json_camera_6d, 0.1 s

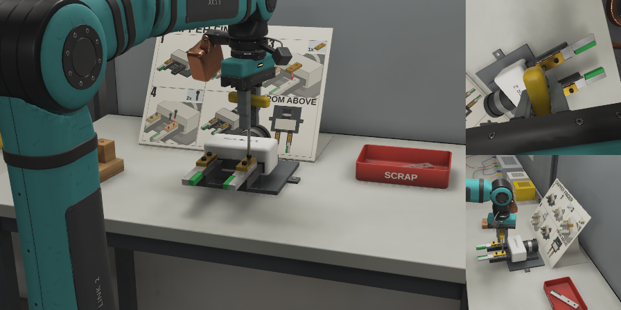R 30 -63 1319, 2 94 33, -57 28 -77, 17. Base. Camera 536, -2 -94 -34
{"arm": {"position": [0.030, -0.063, 1.319], "rotation": [0.824, 0.175, -0.539, -0.567, 0.281, -0.774], "gripper": 0.017}, "base": [0.000, 0.000, 0.000]}

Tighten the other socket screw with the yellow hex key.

{"arm": {"position": [0.029, -0.062, 1.319], "rotation": [0.300, 0.311, -0.902, -0.954, 0.119, -0.276], "gripper": 0.000}, "base": [0.000, 0.000, 0.000]}
